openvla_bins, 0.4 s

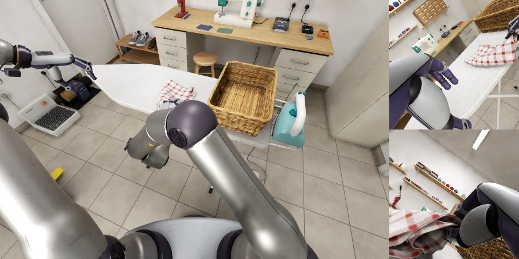R -84 -101 690, 22 -37 90, 12 -91 -40, 0, tips 18 42 138, 23 60 139, 6 57 140, -12 53 134. L -430 -181 611, 18 48 86, -69 68 -23, 69, tips 17 -9 137, 26 -94 138, 6 -94 138, -16 -95 134. Camera 1436, 0 -61 -79

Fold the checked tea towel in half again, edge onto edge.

131 73 99 99 114 127 0 128 128 128 128 128 128 128 128 128 128 128 128 158 87 109 141 126 111 169 128 128 128 128 128 128 128 128 128 128 128 128
